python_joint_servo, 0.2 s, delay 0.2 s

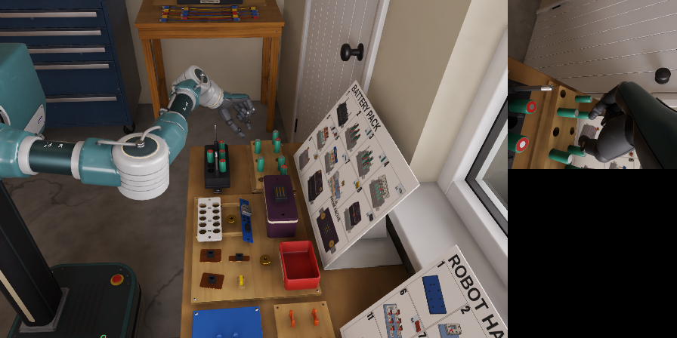R joints 85 9 -90 90 41 -65 17, 605 160 120, 50 -27 -82, 46 89 -1, 16, tips 15 25 124, 15 68 126, 7 44 74, -10 40 66, -21 39 60. Torso joints 595. Camera 563 -749 758, 6 75 -65, 100 -6 2
arm.servo_j([1.476, 0.154, -1.563, 1.569, 0.716, -1.132, 0.297])
arm.gripper.move(0.016)
arm.move_thumb(0.015, 0.025, 0.124)
arm.move_index(0.015, 0.068, 0.126)
arm.move_middle(0.007, 0.044, 0.074)
arm.move_ring(-0.010, 0.040, 0.066)
arm.move_little(-0.021, 0.039, 0.060)
torso.move(0.595)

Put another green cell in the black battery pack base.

arm.servo_j([1.454, -0.059, -1.563, 1.191, 0.642, -1.200, 0.414])
arm.move_thumb(0.016, 0.025, 0.124)
arm.move_index(0.015, 0.069, 0.125)
arm.move_little(-0.021, 0.039, 0.059)
torso.move(0.601)
